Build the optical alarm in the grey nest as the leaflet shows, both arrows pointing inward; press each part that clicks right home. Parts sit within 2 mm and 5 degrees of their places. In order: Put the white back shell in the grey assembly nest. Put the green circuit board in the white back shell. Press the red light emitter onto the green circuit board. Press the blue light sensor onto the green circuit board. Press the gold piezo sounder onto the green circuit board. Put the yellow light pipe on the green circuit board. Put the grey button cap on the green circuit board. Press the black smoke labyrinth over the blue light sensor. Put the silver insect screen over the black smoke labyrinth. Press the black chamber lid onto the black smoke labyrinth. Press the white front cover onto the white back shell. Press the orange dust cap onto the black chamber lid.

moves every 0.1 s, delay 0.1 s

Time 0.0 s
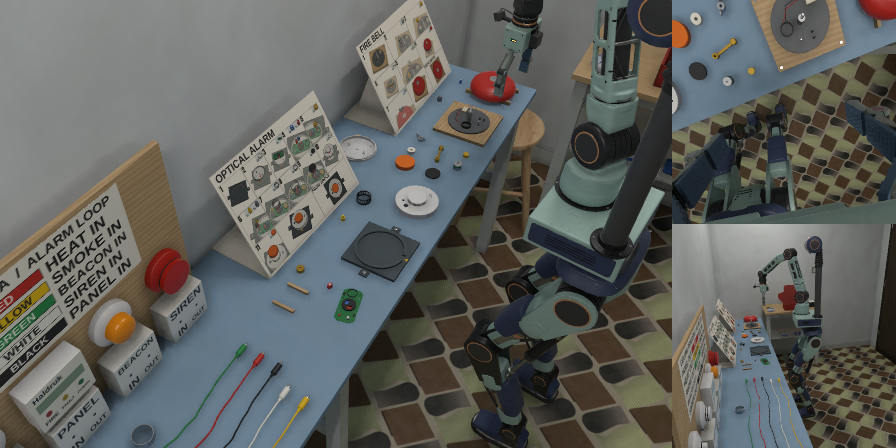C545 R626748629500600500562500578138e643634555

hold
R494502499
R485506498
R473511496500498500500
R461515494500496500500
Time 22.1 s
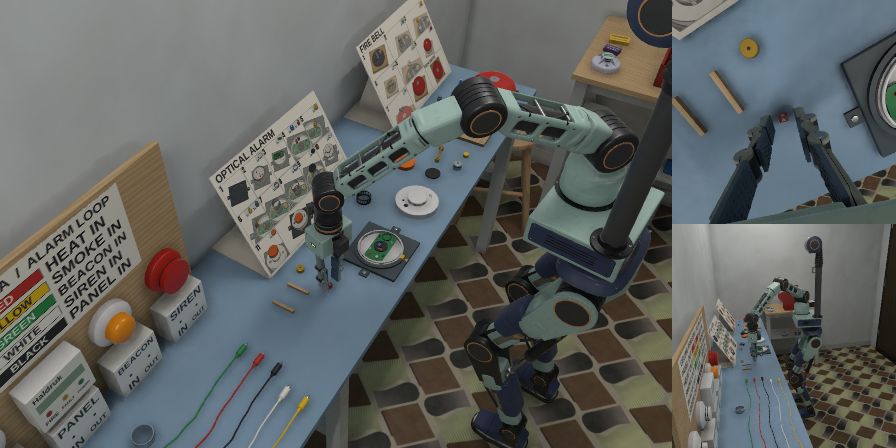C545 R500800501500600501571499570029e573683510

R500505500
hold
hold
hold
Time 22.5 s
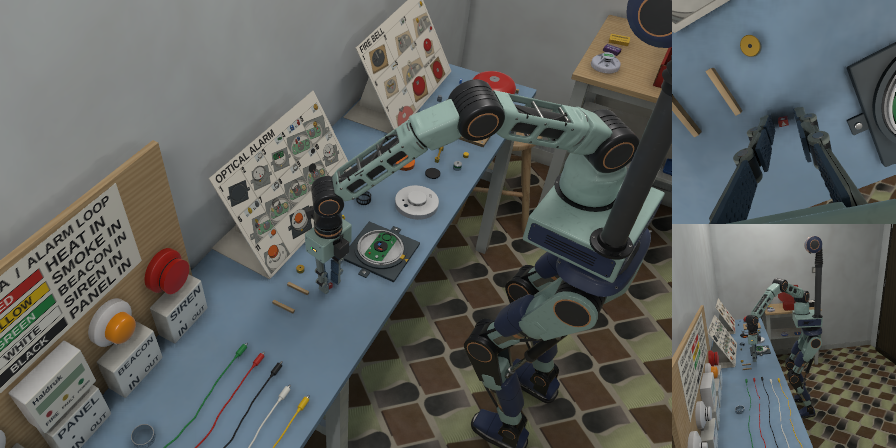C545 R500802501501600500570499572028e573684510

R500500500500500500471
hold
hold
hold
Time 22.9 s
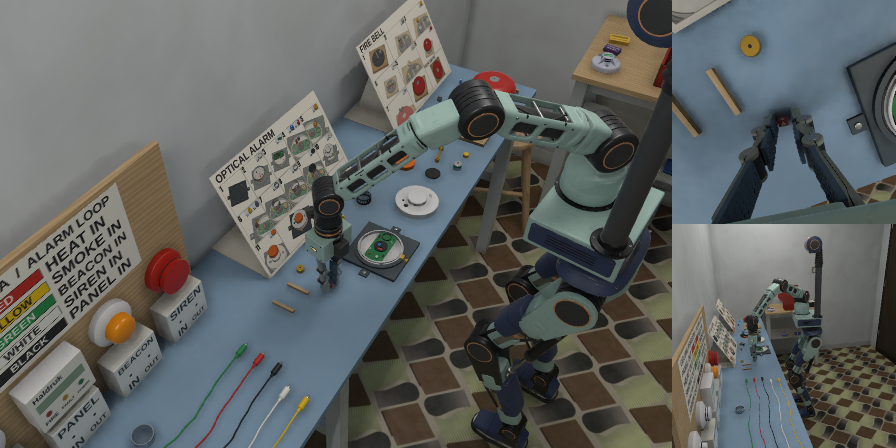C545 R500802501501600500570499572011e573684510

hold
hold
R500499500
R500494499
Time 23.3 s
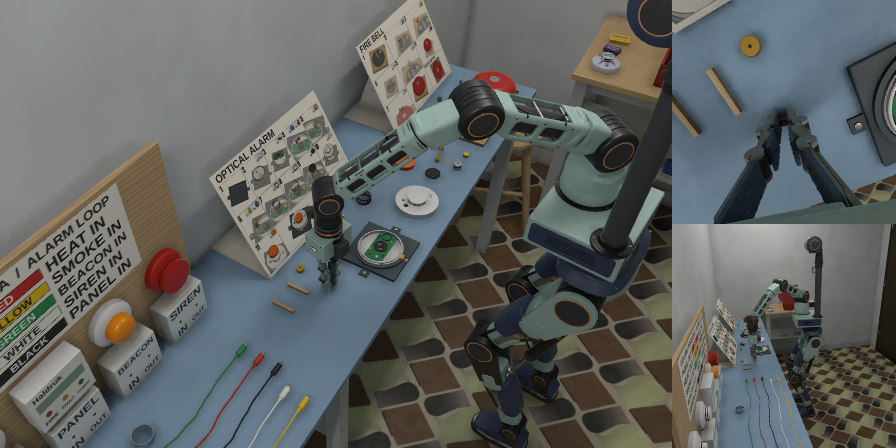C545 R500802501501600500570499572011e573684510

R500488499
R500486500
R501487500
R500492500
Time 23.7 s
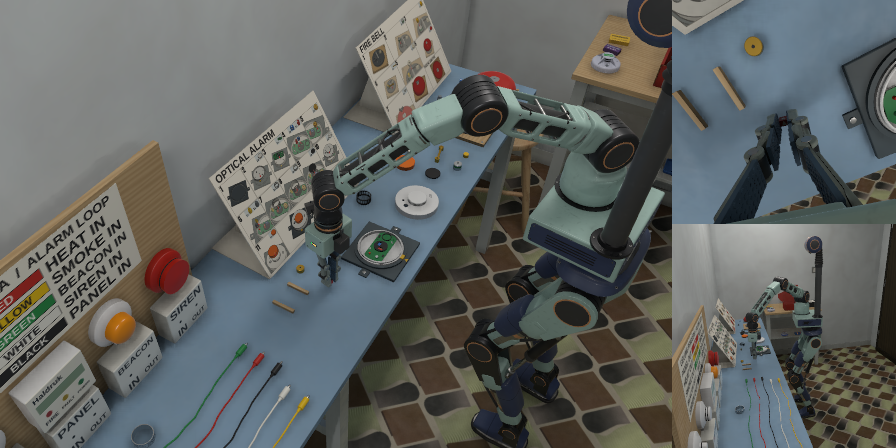C545 R500798501500600500570499572011e574682510

hold
hold
hold
R507495505500503500500e505491498
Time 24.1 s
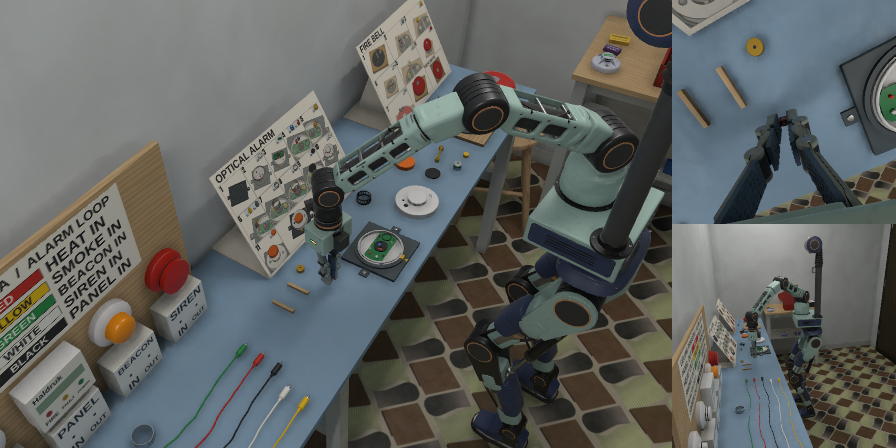C545 R500796501501600500570499572011e574681511

R513491511500507500500
R518488516500517501500
R521490519500528500500
R523493520500534499500
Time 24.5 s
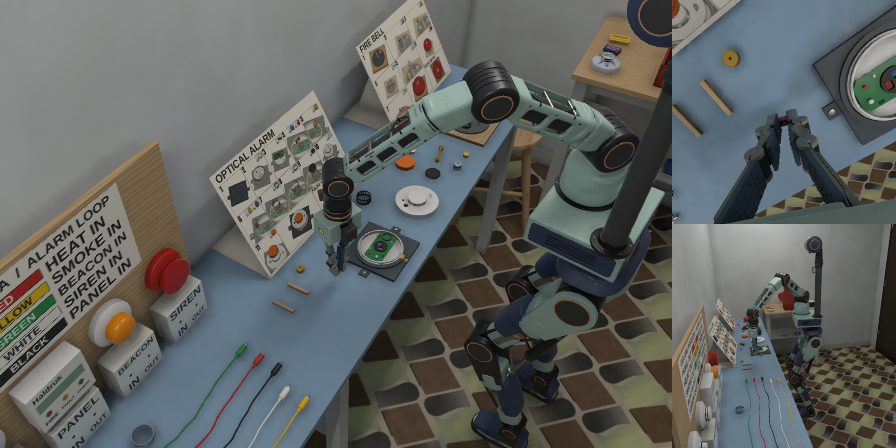C545 R506793506500600500582500557011e578674510

R524496520500536499500
R525498520500537499500
R525499521500537500500
R525501521501538500500
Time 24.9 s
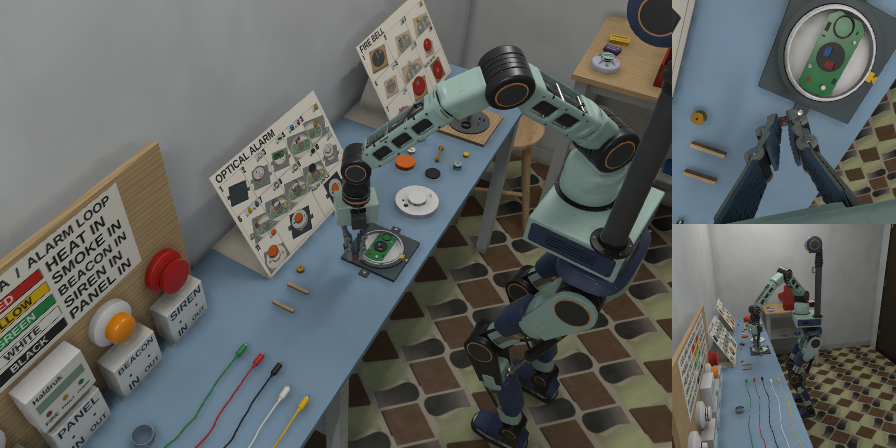C545 R517791515500600499600500506011e584666510

R525502521501537499500
R522503519500531499500
R520505518500525500500
R516505514500514499500
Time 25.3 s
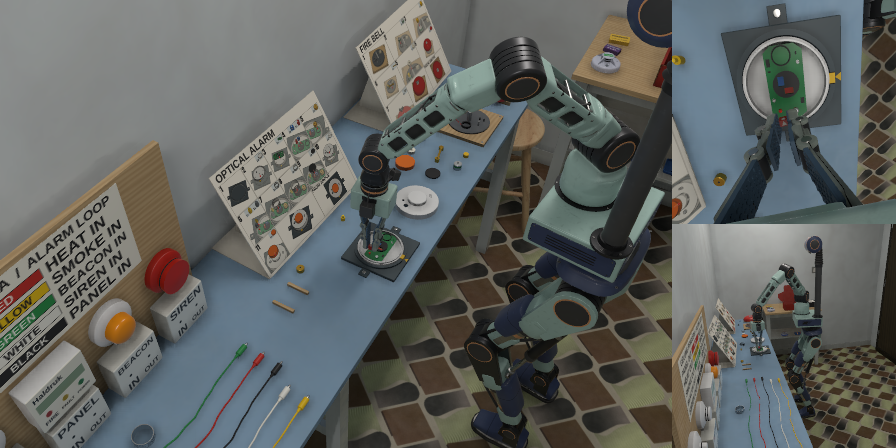C545 R527792524500600500589500455011e588661509

R512505510501505499500
R507503506
R504502503500500500500
R502501502
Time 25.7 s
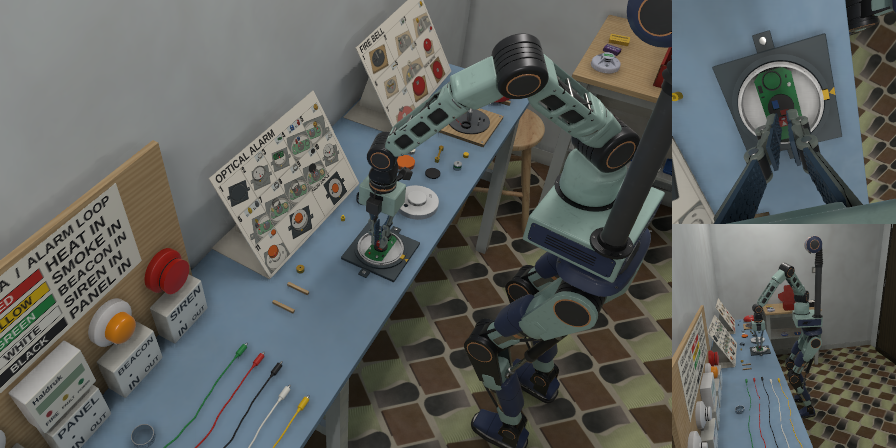C545 R532794528501600500585500448011e589660510

R502501502
hold
hold
hold
R500502500
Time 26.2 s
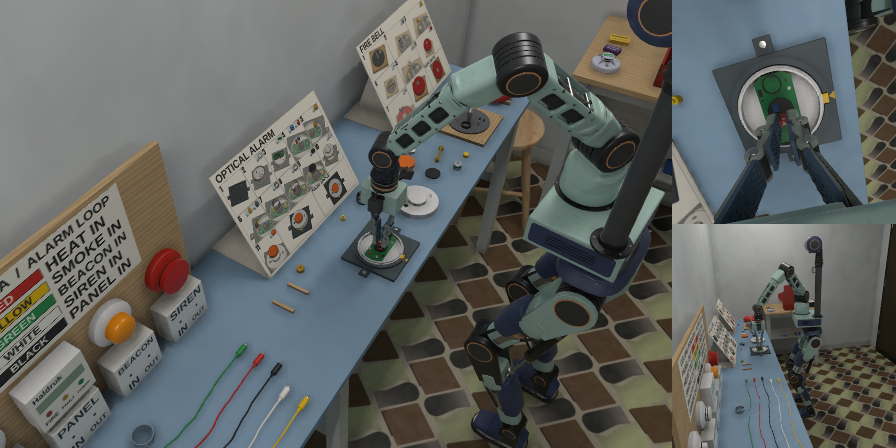C545 R532794528501600500585499447011e589660511

R501504499
R500504499
R500504500
R500504500
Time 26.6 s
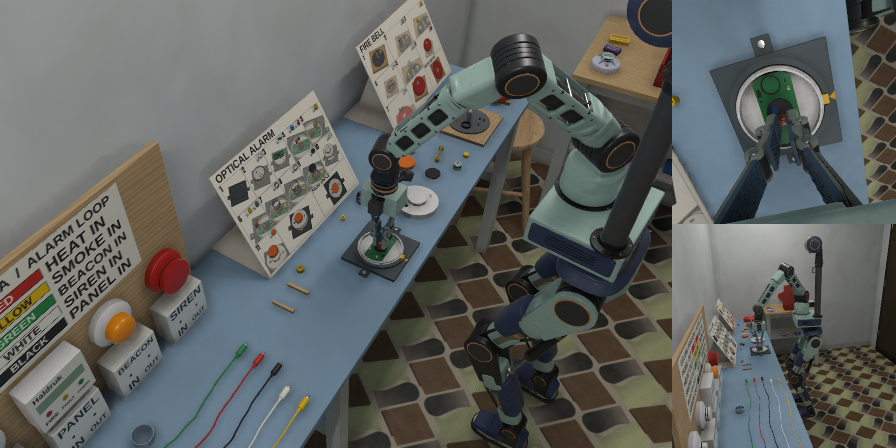C545 R532795528501600500585499448011e589660511

R500504500
R500504500
R500504500
R500503500
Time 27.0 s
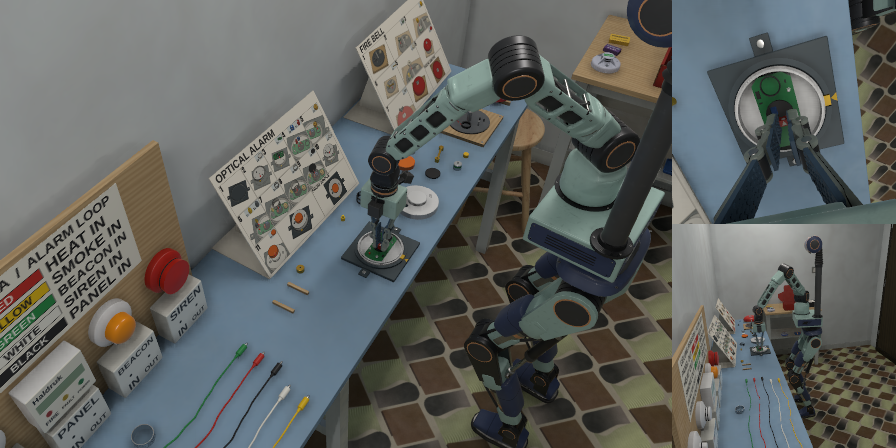C545 R532797528501600500585499448011e588661511

R501503500
R501504500
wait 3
R501502500
R501500499500500500514
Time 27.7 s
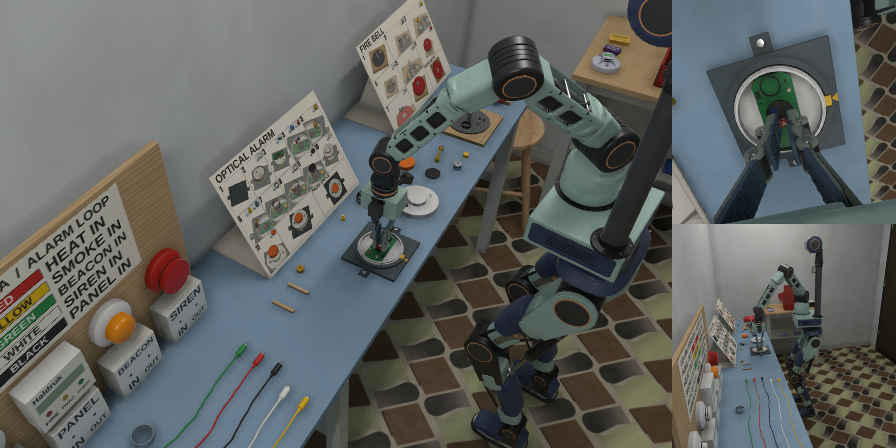C545 R532798528500600500585500448011e587662511

R501500499500500500508
hold
hold
hold
